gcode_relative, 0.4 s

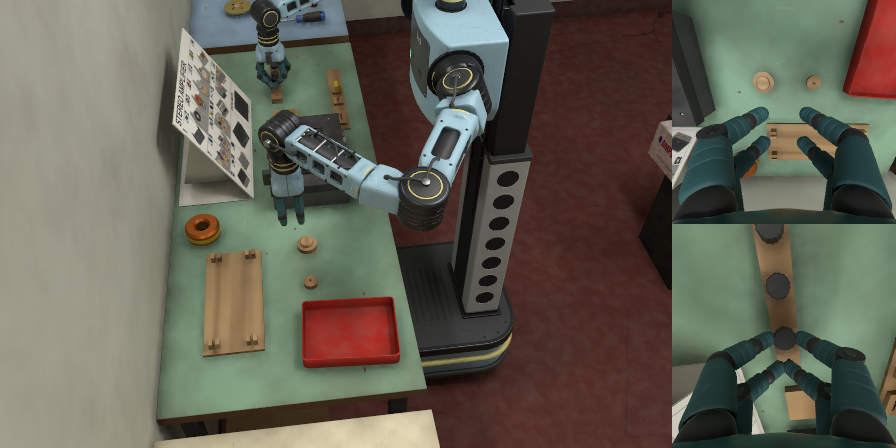R 468 -378 869, 0 0 -100, -99 12 0, 18, tips 18 -16 130, 19 18 131, -19 6 130, -19 -6 130. L 445 296 991, -1 0 -100, 0 100 0, 31, tips 19 24 131, 19 -24 131, -19 -23 131, -19 23 131. Base. Camera 413 1321 2030, -4 -68 -73, -99 10 -4

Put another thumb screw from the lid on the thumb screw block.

T1 G91 G1 X-0.3 Y0.2 Z-0.3 A0.0 B0.0 C0.0 S3.3
T2 G91 G1 X-0.1 Y0.4 Z0.0 A0.0 B0.0 C0.0 S30.9
